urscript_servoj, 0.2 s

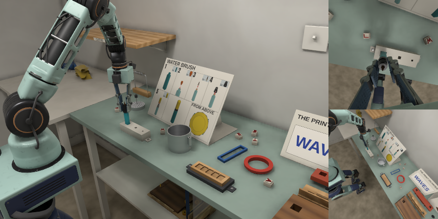R joints 14 38 45 104 147 -53 20, 482 168 121, -1 0 -100, 44 -90 -1, 25. Torso joints 345. Base. Camera -188 -777 638, 63 65 -43, 70 -72 -7
servoj([0.2445, 0.6556, 0.7927, 1.8140, 2.5742, -0.9231, 0.3494])
rq_move(209)
set_torso([0.345])
set_base([0.000, 0.000, 0.0000])

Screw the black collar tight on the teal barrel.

servoj([0.2321, 0.6443, 0.7736, 1.8188, 2.5931, -0.9104, 0.8084])
rq_move(218)
